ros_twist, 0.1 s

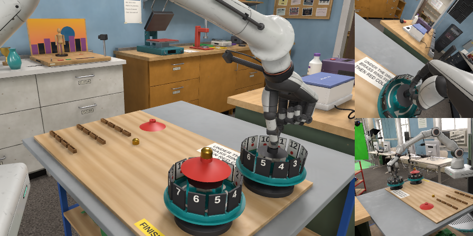R 809 80 163, -2 0 -100, 91 42 -2, 4, tips 12 49 176, 27 85 178, 10 63 99, -14 59 88, -31 58 79. Base. Camera 335 -515 465, 29 89 -34, 95 -31 2

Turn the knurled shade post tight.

twist: {linear: {x: 0.000, y: 0.000, z: 0.000}, angular: {x: 0.00, y: 0.00, z: 0.00}}
gripper: {position: 0.000}
thumb: {thumb_x: 0.000, thumb_y: 0.000, thumb_z: 0.000}
index: {index_x: 0.000, index_y: 0.000, index_z: 0.000}
middle: {middle_x: 0.000, middle_y: 0.000, middle_z: 0.000}
ring: {ring_x: 0.000, ring_y: 0.000, ring_z: 0.000}
little: {little_x: 0.000, little_y: 0.000, little_z: 0.000}
cmd_vel: {linear: {x: 0.000, y: 0.000}, angular: {z: 0.00}}
